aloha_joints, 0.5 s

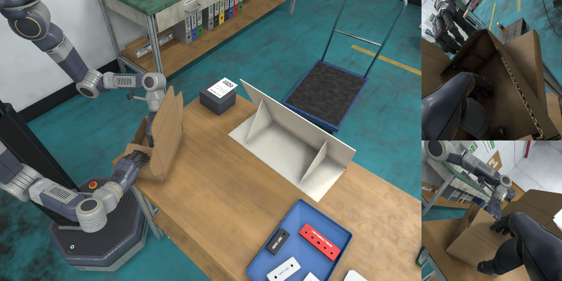R joints -5 3 29 95 70 -99 -89, 395 -116 928, 19 52 -83, 18 81 55, 72, tips 15 10 126, 20 95 126, 4 98 125, -13 99 121, -27 98 106. L joints 17 20 -31 84 47 -86 -83, 448 49 868, 17 -4 -98, 11 99 -2, 70, tips 14 -4 124, 21 -89 126, 4 -89 125, -12 -90 121, -28 -92 108. Torso joints 660. Base. Camera 667 -589 1708, -2 61 -79, 100 3 0
[0.302, 0.348, -0.547, 1.473, 0.818, -1.502, -1.442, 0.73, 0.014, -0.004, 0.124, 0.021, -0.089, 0.126, 0.004, -0.089, 0.125, -0.012, -0.090, 0.121, -0.028, -0.092, 0.108, -0.089, 0.057, 0.502, 1.651, 1.222, -1.736, -1.556, 0.75, 0.015, 0.010, 0.126, 0.020, 0.095, 0.126, 0.004, 0.098, 0.125, -0.013, 0.099, 0.121, -0.027, 0.098, 0.106, 0.660, 0.000, 0.000, 0.000]

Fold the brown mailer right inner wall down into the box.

[0.302, 0.345, -0.546, 1.450, 0.820, -1.490, -1.459, 0.71, 0.015, -0.006, 0.125, 0.021, -0.088, 0.125, 0.004, -0.088, 0.125, -0.012, -0.090, 0.121, -0.028, -0.092, 0.109, -0.132, 0.064, 0.459, 1.678, 1.143, -1.683, -1.512, 0.75, 0.015, 0.010, 0.126, 0.020, 0.091, 0.126, 0.004, 0.094, 0.125, -0.013, 0.092, 0.121, -0.027, 0.093, 0.108, 0.659, 0.000, 0.000, 0.000]
